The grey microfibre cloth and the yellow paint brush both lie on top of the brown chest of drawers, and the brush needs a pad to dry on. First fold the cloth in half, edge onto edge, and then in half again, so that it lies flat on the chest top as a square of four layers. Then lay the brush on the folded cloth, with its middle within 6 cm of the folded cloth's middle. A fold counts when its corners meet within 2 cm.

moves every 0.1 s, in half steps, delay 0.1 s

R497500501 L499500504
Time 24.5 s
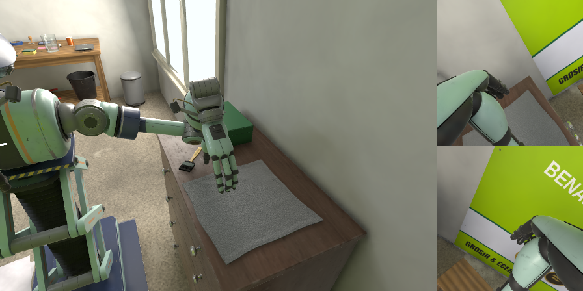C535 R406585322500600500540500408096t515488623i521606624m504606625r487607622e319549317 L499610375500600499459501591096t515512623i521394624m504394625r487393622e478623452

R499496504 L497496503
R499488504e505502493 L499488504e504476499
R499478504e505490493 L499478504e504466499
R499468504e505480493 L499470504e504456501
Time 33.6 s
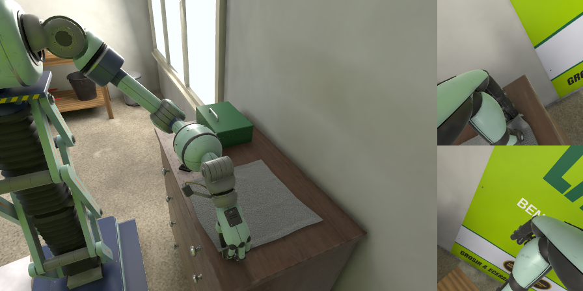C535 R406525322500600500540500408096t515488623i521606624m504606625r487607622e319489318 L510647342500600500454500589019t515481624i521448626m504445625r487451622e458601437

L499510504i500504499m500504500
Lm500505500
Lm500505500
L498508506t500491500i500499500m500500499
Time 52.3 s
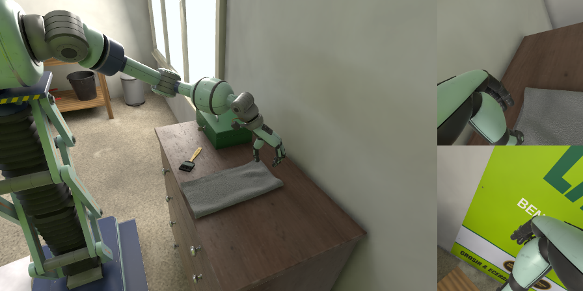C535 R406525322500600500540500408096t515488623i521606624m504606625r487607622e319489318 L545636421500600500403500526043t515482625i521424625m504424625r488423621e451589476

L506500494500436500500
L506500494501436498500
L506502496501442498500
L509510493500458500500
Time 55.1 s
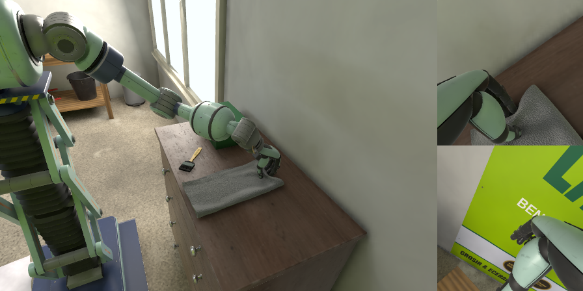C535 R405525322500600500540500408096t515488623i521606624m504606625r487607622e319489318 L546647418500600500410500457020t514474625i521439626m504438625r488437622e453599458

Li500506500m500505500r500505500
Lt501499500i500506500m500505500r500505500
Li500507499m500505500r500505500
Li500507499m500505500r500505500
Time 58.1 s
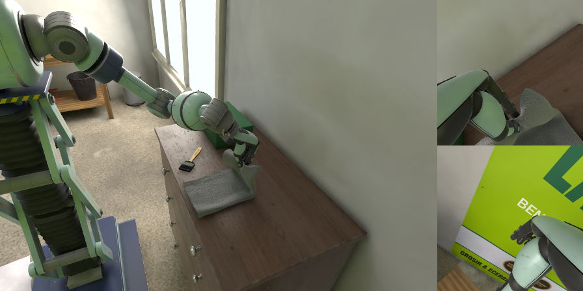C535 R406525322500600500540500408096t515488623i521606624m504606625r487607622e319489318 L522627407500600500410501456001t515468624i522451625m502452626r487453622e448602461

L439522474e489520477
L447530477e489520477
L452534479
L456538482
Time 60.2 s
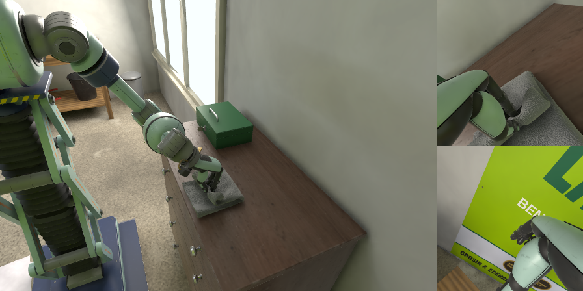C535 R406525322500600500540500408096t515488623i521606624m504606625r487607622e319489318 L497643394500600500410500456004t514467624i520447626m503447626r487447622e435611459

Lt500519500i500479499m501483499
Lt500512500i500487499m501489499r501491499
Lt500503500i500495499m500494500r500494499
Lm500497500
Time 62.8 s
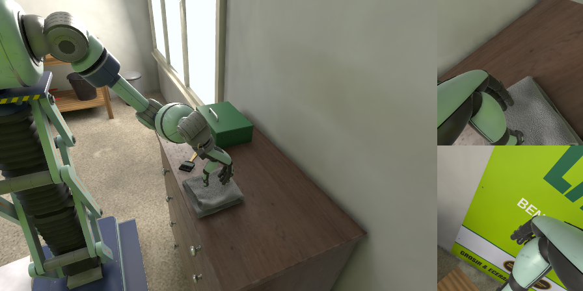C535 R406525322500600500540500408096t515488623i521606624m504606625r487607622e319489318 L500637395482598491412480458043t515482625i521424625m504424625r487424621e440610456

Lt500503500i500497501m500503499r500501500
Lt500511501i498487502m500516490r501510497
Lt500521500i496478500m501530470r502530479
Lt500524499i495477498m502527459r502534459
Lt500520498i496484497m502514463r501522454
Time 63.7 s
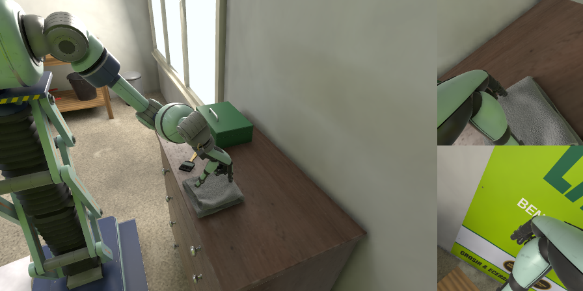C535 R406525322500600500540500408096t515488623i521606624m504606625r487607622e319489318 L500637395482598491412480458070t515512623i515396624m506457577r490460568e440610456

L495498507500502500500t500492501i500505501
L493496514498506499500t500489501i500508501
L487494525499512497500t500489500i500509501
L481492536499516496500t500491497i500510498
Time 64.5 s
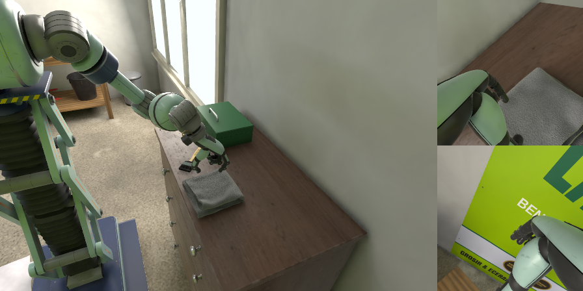C535 R406525322500600501540501408096t515488623i521606624m504606625r487607622e319489318 L495634407486599495404485477035t515488614i515417616m506456574r490460566e432607470

L469486563500530494500t501492495i501509494e462470563
L469486563499532491500t500493499i500506499e458462564
L467488562499532491500t500496499i501504499m500500499r500500499
R499498504 L467490562500532494500t500502500i500501500m500501500r501500500
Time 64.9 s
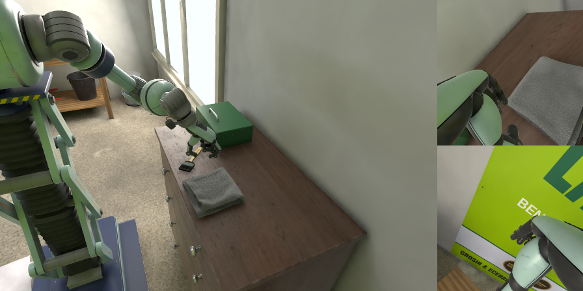C535 R406525322500600501540501408096t515488623i521606624m504606625r487607622e319489318 L488631420491600497400491499021t516478607i516427608m506456574r490460566e419600487

L471496556500532494500t501500500i500503500m500500501
L477504547500528494500t500498500i500503500m500500501r500500501e454478526
L477512545500522494500t500497500e447500504
L477522545499516496500t500497499i501503499e444514490
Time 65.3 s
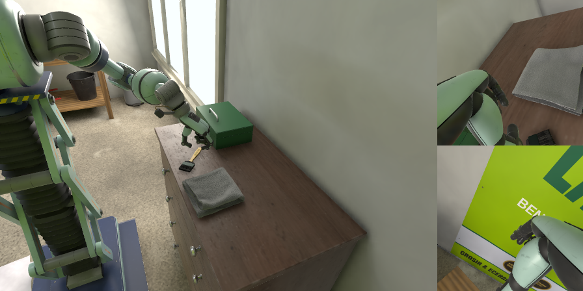C535 R406525322500600500540500408096t515488623i521606624m504606625r487607622e319489318 L483631430496600499402496521019t517478607i517430608m506456575r490460566e404590498

L478534543499512497500t500492498i501508497m500500497r500500497e447522481
L480542537499510497500t500499500i500500501m500500499r500500499e461516484
L481548534499510497500i499498501m500500501
L485546531501510498500m500500502r500500502
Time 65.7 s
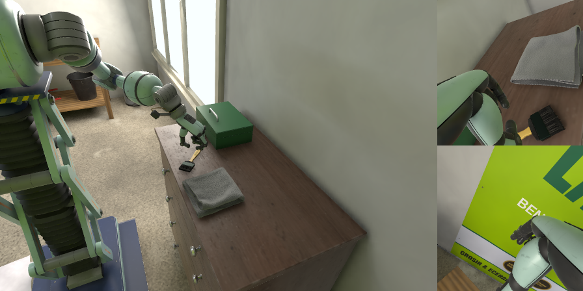C535 R406525322500600501540500408096t515488623i521606624m504606625r487607622e319489318 L479638438499600499404499529013t517473606i517434607m506456573r490460565e389591497

L488536521i500498500m500500501r500500501
L493526514500504500500
L495514509
hold
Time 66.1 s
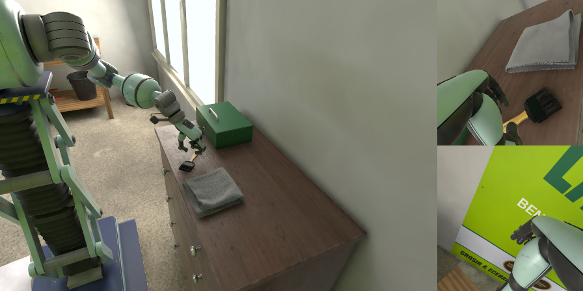C535 R406525322500600500540500408096t515488623i521606624m504606625r487607622e319489318 L477645442499600500406499534016t517475606i517431608m506457574r490460566e384588498

hold
hold
L501504503
L503512503499500497500
L504520501
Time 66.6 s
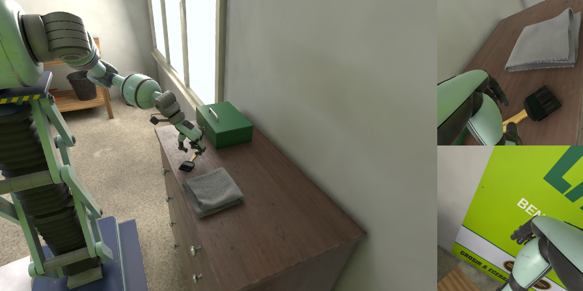C535 R406525322500600500540500408096t515488623i521606624m504606625r487607622e319489318 L477646442499600500406499534016t517475606i517431608m506457574r490460566e384588498

L501524503
L499522502
L499518502
L499514502
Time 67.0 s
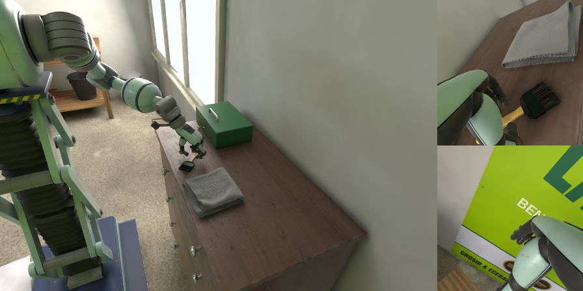C535 R406525322500600501540500408096t515488623i521606624m504606625r487607622e319489318 L478651442500600499406500534016t517475606i517431608m506457574r490460566e384590497

hold
L499504504
hold
Lt501497500i500503500
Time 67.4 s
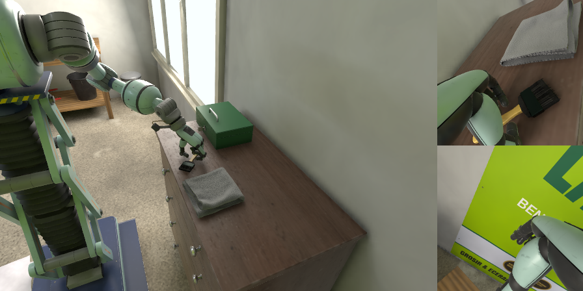C535 R406525322500600501540500408096t515488623i521606624m504606625r487607622e319489318 L478652442500600499406500533016t517475606i517431608m506457574r490460566e384591496

L497502501t501495500i500505500
hold
L499500502i500505500
Lt500498500i501505500
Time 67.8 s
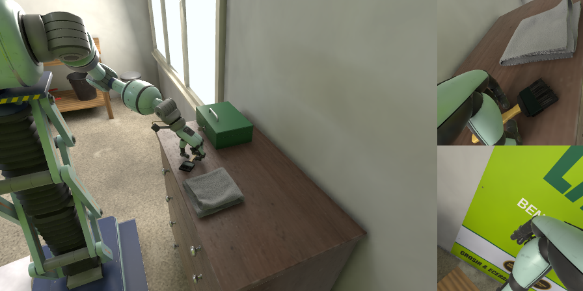C535 R406525322500600500540500408096t515488623i521606624m504606625r487607622e319489318 L477653442500600499406500534010t518471606i517435608m506457574r490460566e384591496

Li501505500
Lt500498500i501505500
Lt500497500i500505500
Lt500496500i500505500
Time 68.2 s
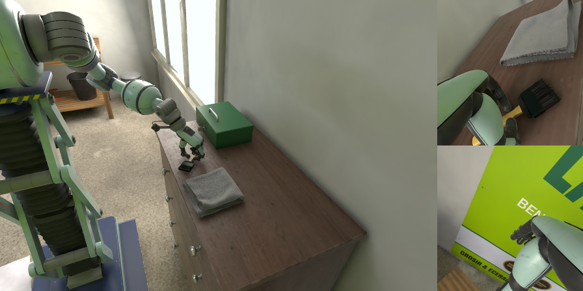C535 R406525322500600500540500408096t515488623i521606624m504606625r487607622e319489318 L478652442500600499406500533005t518469607i519441608m506457574r490460566e384591496

Lt500500499i500501499
L499502504t501497497i501504497m500500498r500500499
L499504504t501494496i502506495m500500497r500500497
Lt501492496i502507496m500500497
Lt500493497i501508496m500500497r500500497
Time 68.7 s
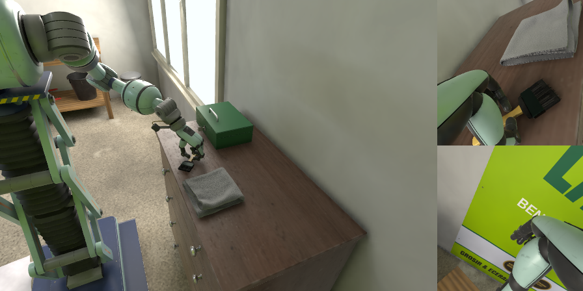C535 R406525322500600500540500408096t515488623i521606624m504606625r487607622e319489318 L478652442500600499406500534004t518468606i519441608m506457573r490460565e384591496

Lt500494497m500500497r500500497
Lm500500497
L499504502m500500497r500500497
hold
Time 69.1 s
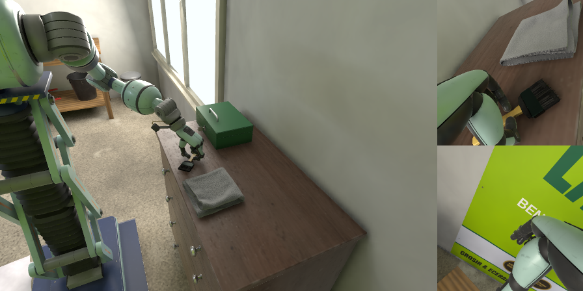C535 R406525322500600501540500408096t515488623i521606624m504606625r487607622e319489318 L478652442500600499406500534003t517467606i518441608m506456568r490460561e384591496

L499504502500498500500m500500497r500499497
hold
L499504502500500500500m500500497r500499498
L499496502
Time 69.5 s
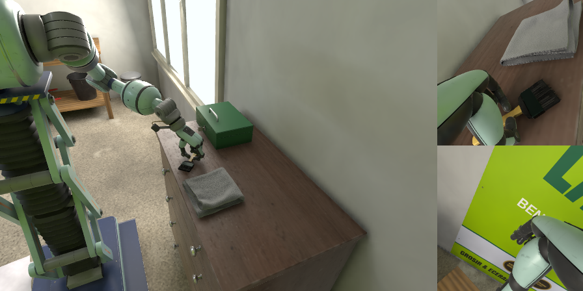C535 R406525322500600500540500408096t515488623i521606624m504606625r487607622e319489318 L478652442500600500406501533003t517467606i518441608m506456565r490459558e383592496

L499488502m500499498r500499499
L501478504
L499464504
L500450500
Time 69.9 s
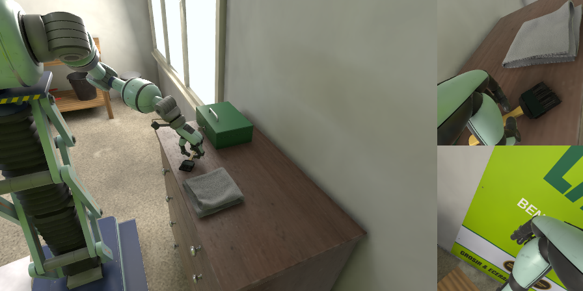C535 R406525322500600501540501408096t515488623i521606624m504606625r487607622e319489318 L478649442500600500406500533004t518468607i518441608m506456563r490458557e384590496

L503436492
L513438475
L526458446
L538480424
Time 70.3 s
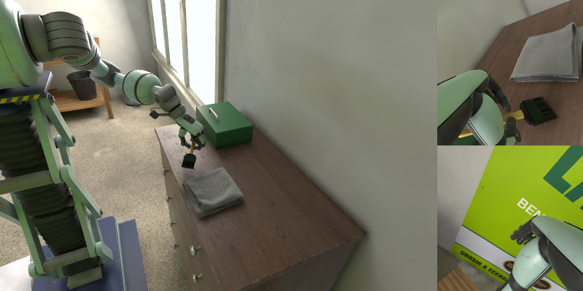C535 R406525322500600500540500408096t515488623i521606624m504606625r487607622e319489318 L479637438501600500406501533004t518468607i518441608m506455563r490458556e387588499

L542492413
L544498412
L543500409
L543500411
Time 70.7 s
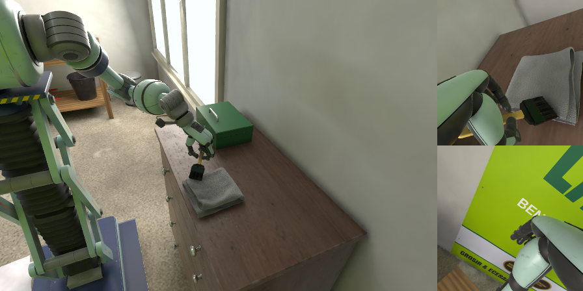C535 R406525322500600501540500408096t515488623i521606624m504606625r487607622e319489318 L489636419500600500406500533004t518468607i518441608m506455563r490458556e404599490

L542500413
L539508422
L528524440e563522438
L517536464
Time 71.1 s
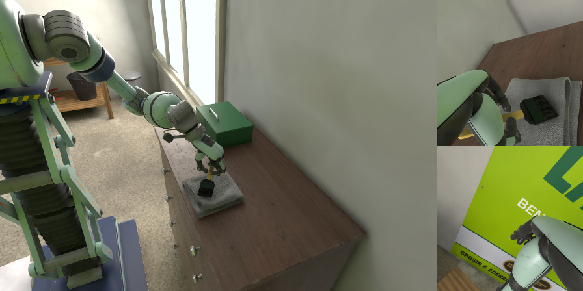C535 R406525322500600500540500408096t515488623i521606624m504606625r487607622e319489318 L497637402500600500406500533004t518468607i518441608m506455563r490458556e421607477

L505542487
L498540499
L497530503
L499518504
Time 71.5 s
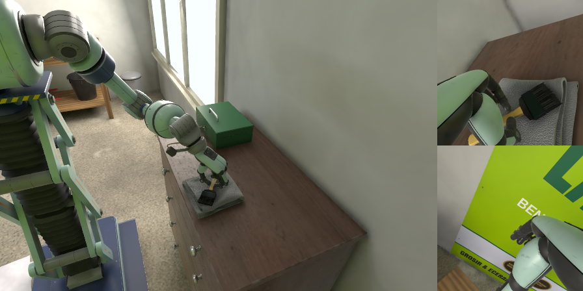C535 R406525322500600500540500408096t515488623i521606624m504606625r487607622e319489318 L499645398500600500406500533004t518468607i518441608m506455563r490458556e423609473

L499508502
hold
hold
Lt499493496r500499499
Lt499496498i501504498
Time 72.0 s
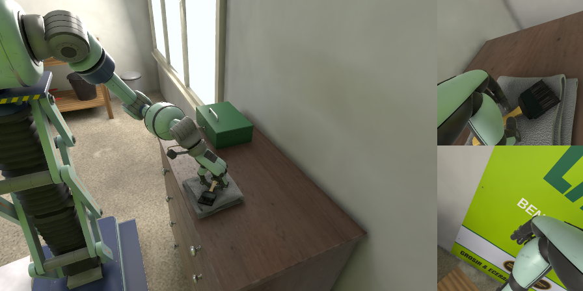C535 R406525322500600501540500408096t515488623i521606624m504606625r487607622e319489318 L499647398500600500406500533004t518468607i518441608m506455563r490458556e422609473

Lt500499500i500501500r500501500
Lt500501500i500499500r500501501
hold
Lt501502500i500498500
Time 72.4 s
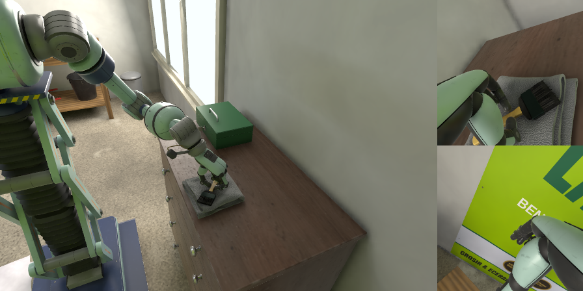C535 R406525322500600500540500408096t515488623i521606624m504606625r487607622e319489318 L499647398500600500406500533004t518468607i518441608m506455563r490458556e422609473

hold
Lt500505501i499495500m500500501r500500501
Lt499507500i499491500m500501505r500501505
Lt499505499m500500506r500501505
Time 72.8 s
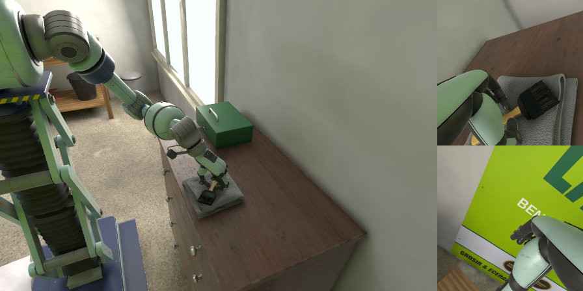C535 R406525322500600500540500408096t515488623i521606624m504606625r487607622e319489318 L499647398500600500406500533008t519471607i518439608m506455563r490458557e422609473

Lt499502499m500500506r500501506
Lm500500506r500501505
Lm500501505
hold
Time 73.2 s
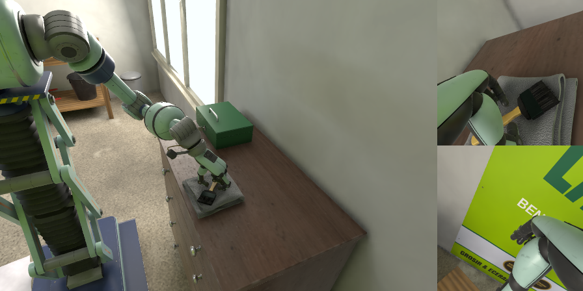C535 R406525322500600500540500408096t515488623i521606624m504606625r487607622e319489318 L499647398500600500406500533017t517475607i517431608m506456571r490459564e422609473

Lr500500501
L499498502
L499496502
L499488502
L499476504
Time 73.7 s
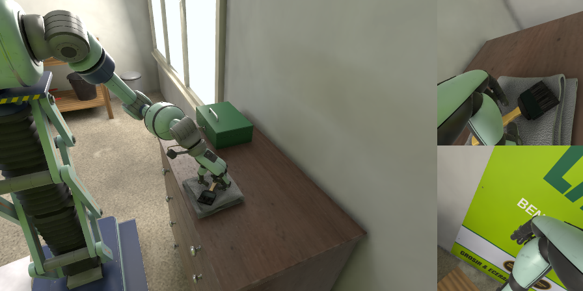C535 R406525322500600500540500408096t515488623i521606624m504606625r487607622e319489318 L499646398500600500406500533016t517475607i517431608m506457574r490460566e422609473

L499460502
L500442500
L498426493
L496416482
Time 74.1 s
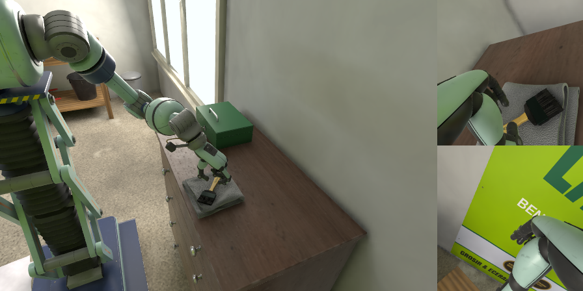C535 R406525322500600500540500408096t515488623i521606624m504606625r487607622e319489318 L499638398501600500406501533016t517475607i517431608m506457574r490460566e424608473

L497412467
L497412456e585488446
L495416456
L495426460
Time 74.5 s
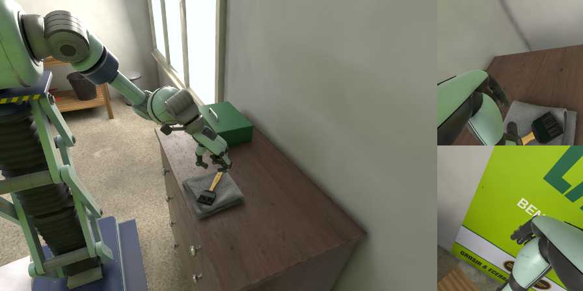C535 R406525322500600500540500408096t515488623i521606624m504606625r487607622e319489318 L498620391501600500406501533016t517475607i517431608m506457574r490460566e435607468

L498442471
L498462482
L497478490
L499490497
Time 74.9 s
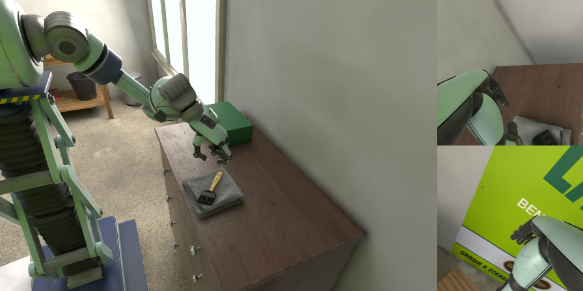C535 R406525322500600500540500408096t515488623i521606624m504606625r487607622e319489318 L498608384500600500406500533016t517475607i517431608m506457574r490460566e446604460

hold
hold
hold
hold
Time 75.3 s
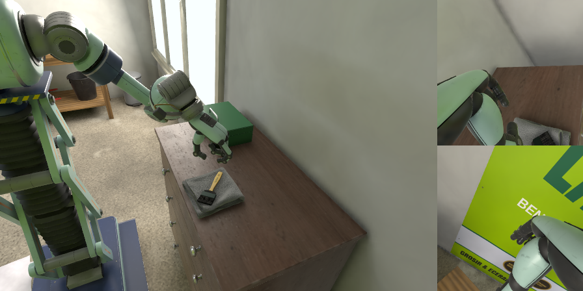C535 R406525322500600500540500408096t515488623i521606624m504606625r487607622e319489318 L498607384500600500406500533016t517475607i517431608m506457574r490460566e447604459

hold
hold
hold
hold
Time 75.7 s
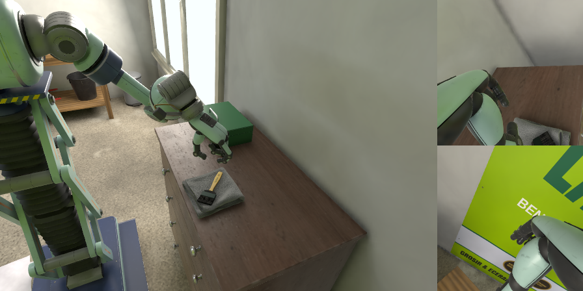C535 R406525322500600500540500408096t515488623i521606624m504606625r487607622e319489318 L498607384500600500406500533016t517475607i517431608m506457574r490460566e447604459

hold
